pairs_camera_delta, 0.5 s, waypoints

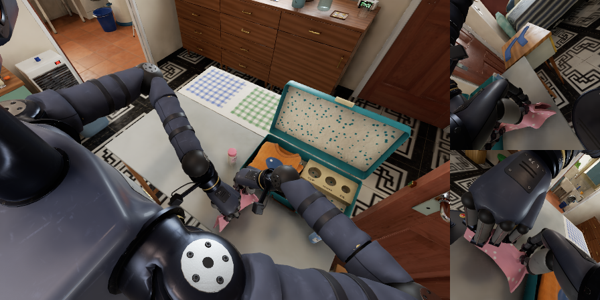R 65 148 714, 0 58 82, -80 -48 35, 0, tips 15 45 122, 22 59 126, 4 59 126, -13 51 121, -28 53 110. L -2 209 653, 0 58 82, -81 -48 35, 0, tips 12 -46 121, 21 -56 126, 2 -57 125, -13 -51 122, -27 -52 110. Base. Camera 765, -1 -58 -82

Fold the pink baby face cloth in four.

R: position x=+0 y=-1 z=+0 thumb thumb_x=+5 thumb_y=+29 thumb_z=-18 index index_x=-3 index_y=-24 index_z=-11 middle middle_x=+0 middle_y=-13 middle_z=-6 ring ring_x=+0 ring_y=+0 ring_z=+0 little little_x=+0 little_y=+1 little_z=+0 | L: position x=+0 y=-1 z=+0 thumb thumb_x=+7 thumb_y=-29 thumb_z=-17 index index_x=-2 index_y=+22 index_z=-10 middle middle_x=+2 middle_y=+12 middle_z=-6 ring ring_x=+0 ring_y=+0 ring_z=+0 little little_x=+0 little_y=+0 little_z=+0 | base forward=+0 left=+0 turn_left=+0.0
